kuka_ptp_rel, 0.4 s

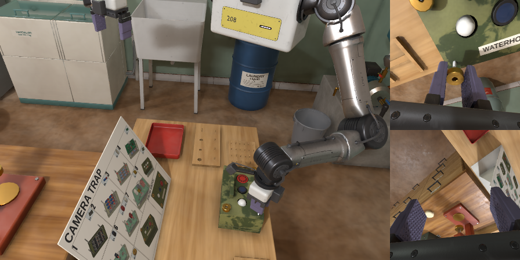R joints 68 59 -48 124 94 -115 62, 409 -299 472, 0 0 -100, 0 100 0, 94. L joints 22 35 -36 99 41 -96 119, 460 267 119, 0 0 -100, -99 10 0, 24. Torso joints 505. Base. Camera 1013 372 803, -67 -40 -63, -55 84 4

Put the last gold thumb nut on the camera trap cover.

R: PTP_REL {A1 -0.01, A2 -0.03, A3 -0.01, A4 0.03, A5 0.00, A6 0.02, A7 0.06}
L: PTP_REL {A1 -0.56, A2 -0.04, A3 -0.03, A4 -0.83, A5 -0.51, A6 1.24, A7 -0.21}
L: GRIP(15.8)
